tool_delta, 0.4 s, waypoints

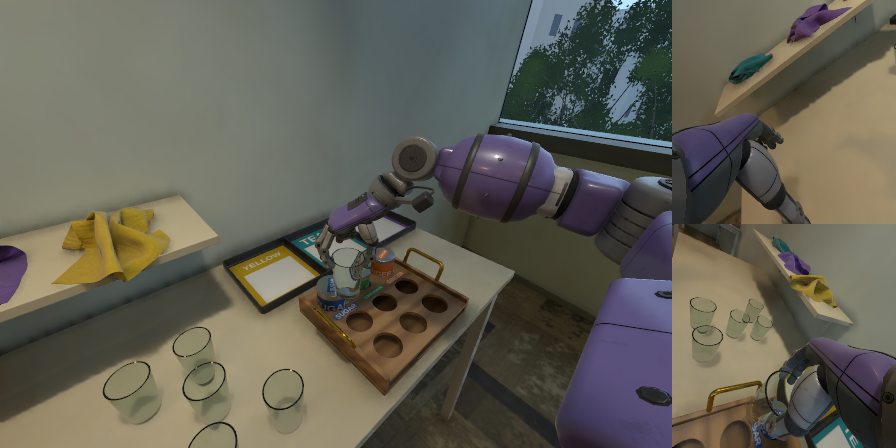R 23 323 426, -1 100 0, -100 -1 6, 55, tips 15 11 124, 24 81 125, 6 81 125, -11 43 56. L -534 319 -172, 0 100 0, 66 0 -75, 96, tips 15 12 123, 21 -106 124, 4 -106 125, -13 -107 122. Base. Head -41 29. Camera 1322, 0 49 87, 100 0 0

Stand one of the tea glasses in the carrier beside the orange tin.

R408379505501500491485t500511499i499494500m500493499r500500500 L500500500500500500500 B500500500
